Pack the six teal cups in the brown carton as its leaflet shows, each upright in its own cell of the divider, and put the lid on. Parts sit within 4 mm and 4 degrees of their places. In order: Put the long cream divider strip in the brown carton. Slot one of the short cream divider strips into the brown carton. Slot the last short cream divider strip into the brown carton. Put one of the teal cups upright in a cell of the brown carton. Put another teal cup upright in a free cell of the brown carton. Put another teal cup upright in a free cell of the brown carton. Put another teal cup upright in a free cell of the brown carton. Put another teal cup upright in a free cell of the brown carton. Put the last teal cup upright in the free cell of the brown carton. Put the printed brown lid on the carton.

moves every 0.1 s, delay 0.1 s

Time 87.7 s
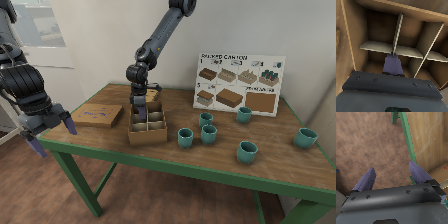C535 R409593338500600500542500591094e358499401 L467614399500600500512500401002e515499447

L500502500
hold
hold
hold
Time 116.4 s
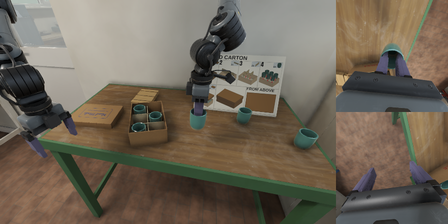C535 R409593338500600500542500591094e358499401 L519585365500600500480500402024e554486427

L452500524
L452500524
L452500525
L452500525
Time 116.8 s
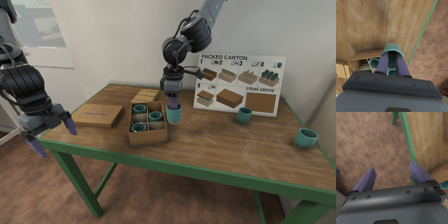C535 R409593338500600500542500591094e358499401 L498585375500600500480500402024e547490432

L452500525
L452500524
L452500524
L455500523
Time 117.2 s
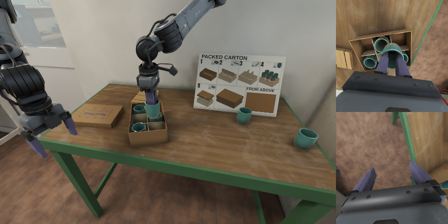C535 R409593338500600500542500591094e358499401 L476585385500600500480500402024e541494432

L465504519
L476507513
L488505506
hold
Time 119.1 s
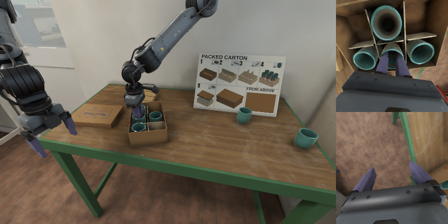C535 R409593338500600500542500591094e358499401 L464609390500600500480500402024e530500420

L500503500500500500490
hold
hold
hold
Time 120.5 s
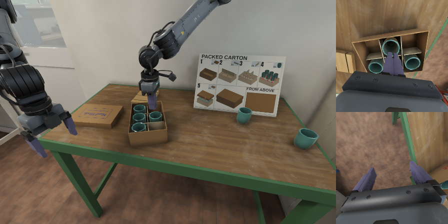C535 R409593338500600500542500591094e358499401 L487595392500600500480500402004e550488430

L552500501
L552500501
L552501501
L552501501
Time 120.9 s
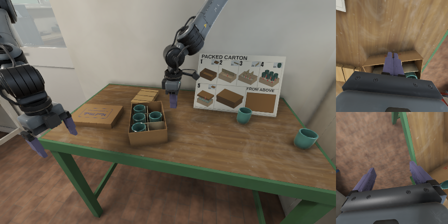C535 R409593338500600500542500591094e358499401 L509595393500600500480500402004e561478433

L551501502
L551501502
L552501501
L552500501
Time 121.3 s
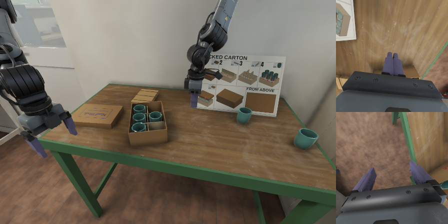C535 R409593338500600500542500591094e358499401 L532595395500600500480500402004e568469434

L551500502
L551500502
L552501501
L552501501
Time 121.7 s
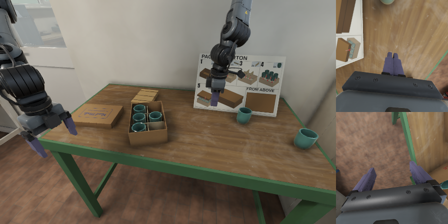C535 R409593338500600500542500591094e358499401 L555595396500600500480500402004e572462435

L551500501
L551500502
L551502501
L548505501
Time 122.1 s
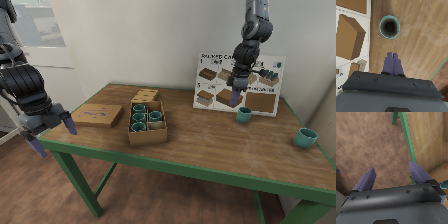C535 R409593338500600500542500591094e358499401 L578596398500600500480500402004e574459433

L535510501
L521513501
L509509501
L503503500
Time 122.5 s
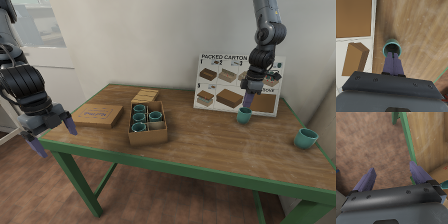C535 R409593338500600500542500591094e358499401 L588600399500600500480500402004e572464430

hold
hold
hold
hold
L500506500
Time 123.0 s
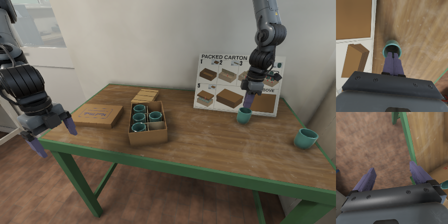C535 R409593338500600500542500591094e358499401 L588600399500600500480500402004e572464430

L500512500
L499517499
L500519500500500500527
L500516500
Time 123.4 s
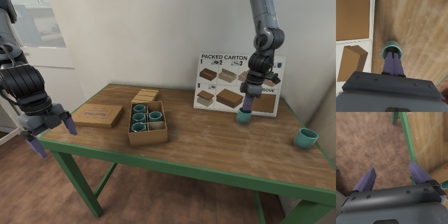C535 R409593338500600500542500591094e358499401 L588606399500600500480500402004e568470427

L500511500
L501505500
hold
hold
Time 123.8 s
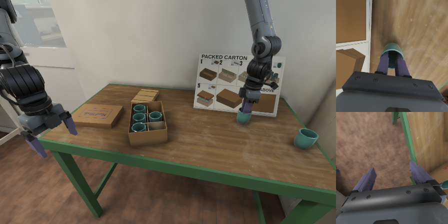C535 R409593338500600500542500591094e358499401 L588610399499600500480500402023e566473425

hold
hold
L500488500
L498474500
L495461502
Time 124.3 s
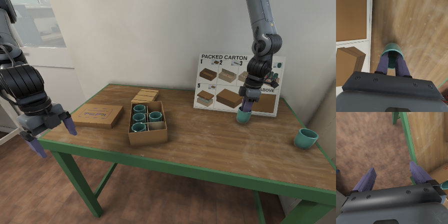C535 R409593338500600500542500591094e358499401 L588604399500600500480500402023e570468429

L487456503
L474460504
L463469505
L454482507
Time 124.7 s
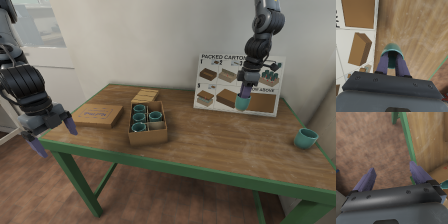C535 R409593338500600500542500591094e358499401 L578587400500600500479500402023e577451437

L450491508
L448497508
L449499508
L449500507
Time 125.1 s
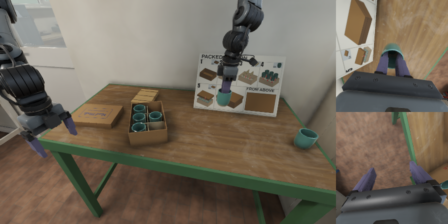C535 R409593338500600500542500591094e358499401 L555585403500600500480500402024e576451439

L448500508e495513500
L448500508
L449500507
L449500508
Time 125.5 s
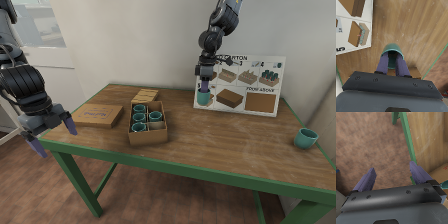C535 R409593338500600500542500591094e358499401 L532585405500600500480500402024e573458440

L449500508
L449500508
L448500508
L448500508
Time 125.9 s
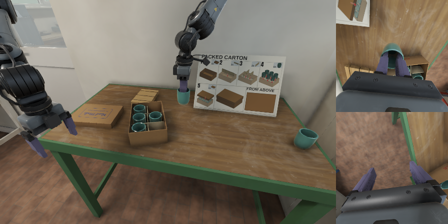C535 R409593338500600500542500591094e358499401 L510585407500600500480500402024e566468441

L449500508
L450500508
L452501507
L462504506
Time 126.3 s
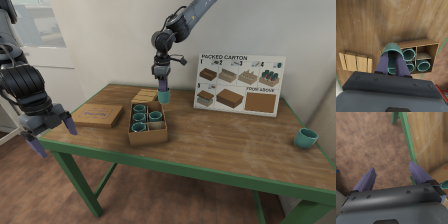C535 R409593338500600500542500591094e358499401 L487585410500600500480500402024e556480441

L474506504
L488504502
L496502500
L500500500
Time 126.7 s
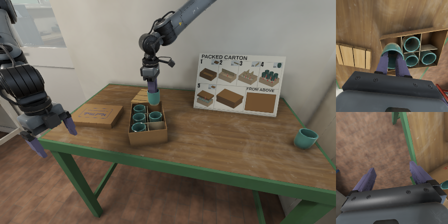C535 R409593338500600500542500591094e358499401 L480587411500600500480500402024e552484439

hold
hold
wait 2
L499506500
L498515500
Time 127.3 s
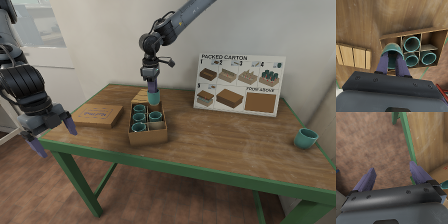C535 R409593338500600500542500591094e358499401 L480588411500600500480500402024e551485439

L498524500
L500531500
L501534500
L500533500
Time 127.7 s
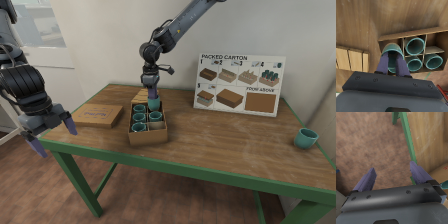C535 R409593338500600500542500591094e358499401 L480599411500600500480500402024e546490437

L500524500
L500514500500500500490
L501507500500500500490
L500503500500500500490
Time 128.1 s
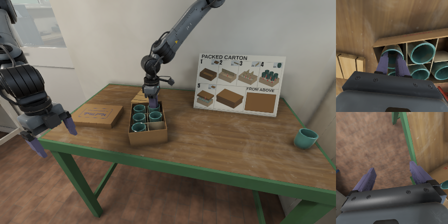C535 R409593338500600500542500591094e358499401 L480609411500600500480500402024e542492436

hold
L499501500500500500496
hold
hold
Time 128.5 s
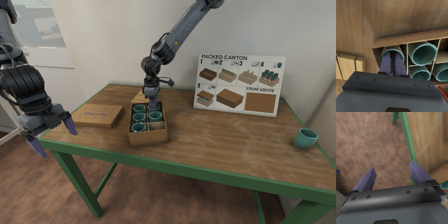C535 R409593338500600500542500591094e358499401 L480609411500600500480500402014e541493436

hold
hold
hold
L500491500
L500481500
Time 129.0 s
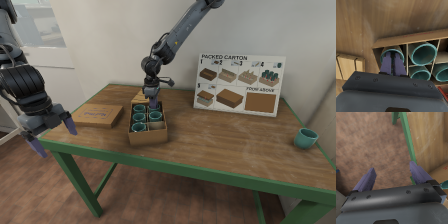C535 R409593338500600500542500591094e358499401 L480608411500600500480500402012e542492436

L501472500
L501469500
L500473500
L500480500
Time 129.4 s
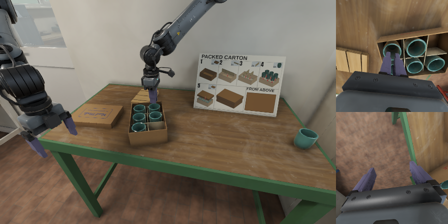C535 R409593338500600500542500591094e358499401 L480595411500600500480500402012e548487438

L500490500
L500497500
hold
hold
hold
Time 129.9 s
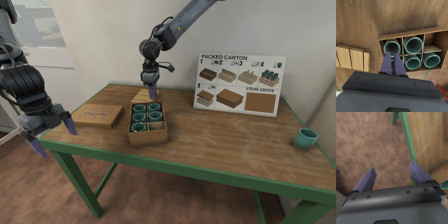C535 R409593338500600500542500591094e358499401 L480593411500600500480500402012e549487439

B500500493
B499501480
B499503465
B500504452
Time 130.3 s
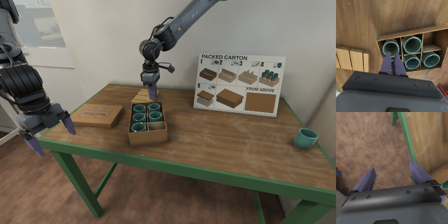C535 R405593340500600500547500588094e358499406 L480593409500600500474500403012e551487433

B500504442
B499504435
B499505430
B499505428
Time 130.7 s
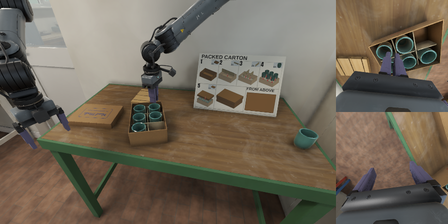C535 R395593348500600500563500577094e361499423 L482593401500600500456500410012e556487411

B499505429
B499505434
B500505441
B500504451
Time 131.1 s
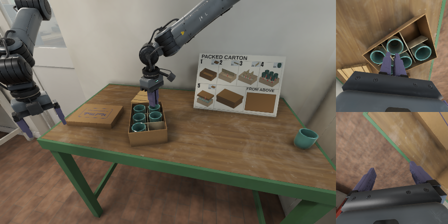C535 R386593359500600500578500563094e368499439 L482593394500600500439500421012e556487388

B500502463
B500501476
hold
hold
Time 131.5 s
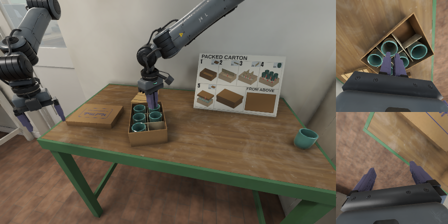C535 R383593364500600500583500556094e371499444 L481593390500600500433500426012e555487379

hold
hold
hold
R500488500 L513499497500500500495
R500474500 L528497493
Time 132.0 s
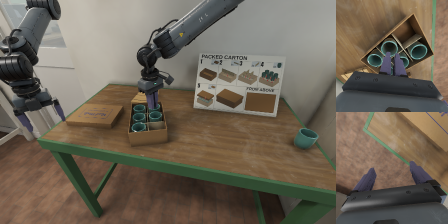C535 R383592364500600500582500557094e371499445 L481593390500600500433500426012e557485379

R502462500 L542496489
R501457500 L548495487
R500462500 L551495487
R500472500 L552495487
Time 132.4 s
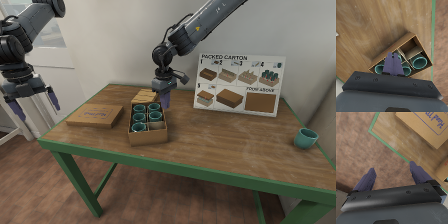C535 R383575364500600500582500557094e377496451 L500591386500600500433500426003e568473376

R500485500 L552495487
L552495487
L552495487
L552495486
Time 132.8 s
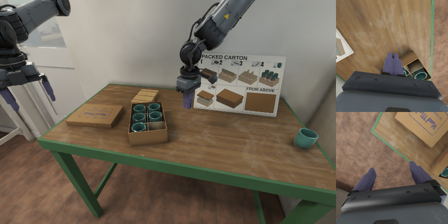C535 R383570364500600500582500557094e378496451 L524589382500600500433500426003e577458373

L551495486
L551495487
L552495487
L552495486
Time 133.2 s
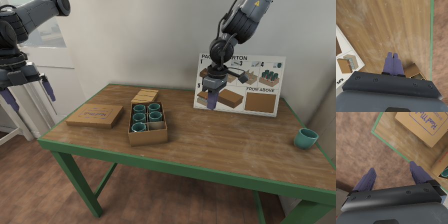C535 R383570364500600500582500557094e378496451 L546586377500600500433500426003e581446371

L552495486
L552495487
L552495487
L551495487
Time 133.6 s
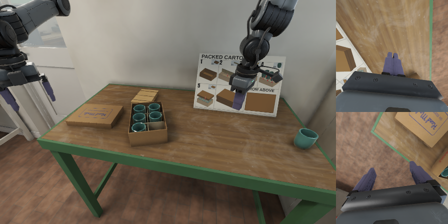C535 R383570364500600500582500557094e378496451 L570584372500600500433500426003e583439370

L551495487
L552495487
L552494486
L552495487
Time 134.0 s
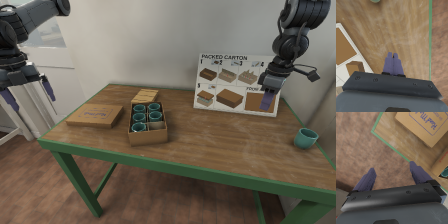C535 R383570364500600500582500557094e378496451 L593582367500600500433500426003e583437369

L552495487
L551495487
L551495486
L548496487
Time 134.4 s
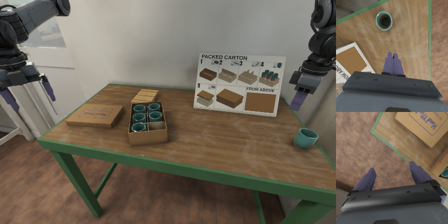C535 R383570364500600500582500557094e378496451 L616579362500600500433500426003e582442370

L540496490
L530497492
L517498496
hold
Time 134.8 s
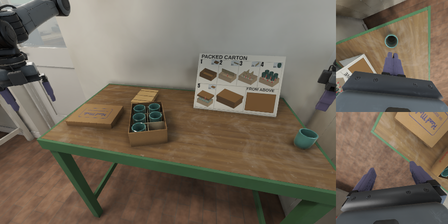C535 R383570364500600500582500557094e378496451 L632578358499600500433500426003e580450371

hold
hold
L500501500
R500504500e500504500 L500505500e500504498
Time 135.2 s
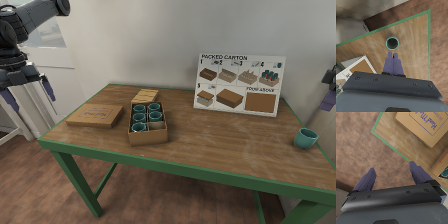C535 R383570364500600500582500557094e378496451 L632578358500600500433500426003e580450371

R500512500e500512500 L500512500e500511498
R500519500e500519500 L500519500e500519499
R500524500e499521500 L500524500e498526500
R500525500e498521499 L500525500e498527501
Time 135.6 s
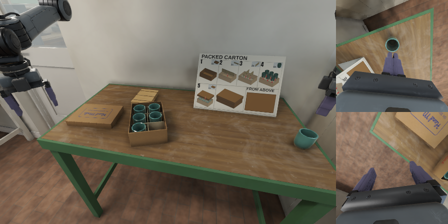C535 R383578364500600500582500557094e378503451 L632586358500600500433500426003e579458370

R500523500e498521499 L500523500e499524501
R500521500e500521500 L500521500e500521500
R500520500e501521500 L500520500e500519500
R500520500e501521500 L500520500e501519500
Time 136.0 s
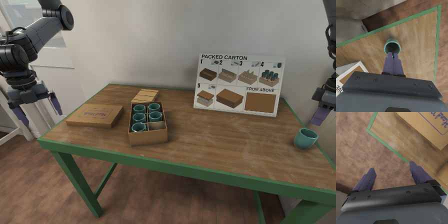C535 R383588364500600500582500557094e378513451 L632596358500600500433500426003e579468370

R500516500e502520501 L500517500e502515499
R500509500e503515501 L500510500e503507499
hold
R500501500
